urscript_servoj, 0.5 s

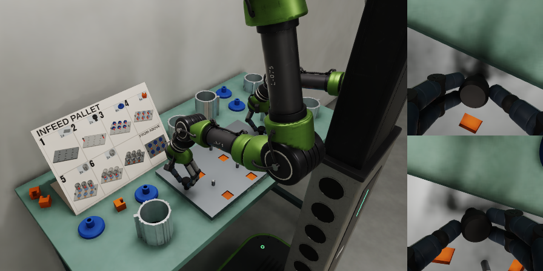R joints -4 -29 105 12 -48 155, 283 -196 62, -16 -7 -99, -91 -39 17, 26, tips 0 -23 145, 12 20 146, -12 20 146. L joints -5 -26 104 -13 -50 -154, 303 212 62, -17 -4 -98, 95 25 -18, 26, tips 0 23 145, 12 -20 146, -12 -21 146. Torso joints 836. Base. Camera -265 731 864, 53 -57 -62, -73 -68 0
servoj([-0.0771, -0.5080, 1.8396, 0.2162, -0.8388, 2.7117]) # right
rq_move(203) # right
set_thumb([0.000, -0.023, 0.145]) # right
set_index([0.012, 0.020, 0.146]) # right
set_middle([-0.012, 0.020, 0.146]) # right
servoj([-0.0846, -0.4582, 1.8122, -0.2207, -0.8715, -2.6965]) # left
rq_move(202) # left
set_thumb([0.000, 0.023, 0.145]) # left
set_index([0.012, -0.020, 0.146]) # left
set_middle([-0.012, -0.021, 0.146]) # left
set_torso([0.836])
set_base([0.000, 0.000, 0.0000])

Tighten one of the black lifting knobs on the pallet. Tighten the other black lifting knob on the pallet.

servoj([0.0016, -0.4733, 1.8198, 0.5136, -1.1820, 1.8019]) # right
rq_move(165) # right
set_thumb([0.000, -0.033, 0.145]) # right
set_index([0.012, 0.029, 0.146]) # right
set_middle([-0.012, 0.029, 0.146]) # right
servoj([-0.1560, -0.4221, 1.7897, -0.5090, -1.2083, -1.8032]) # left
rq_move(169) # left
set_thumb([0.000, 0.030, 0.145]) # left
set_index([0.012, -0.029, 0.146]) # left
set_middle([-0.012, -0.030, 0.146]) # left
set_base([0.000, 0.000, 0.0001])
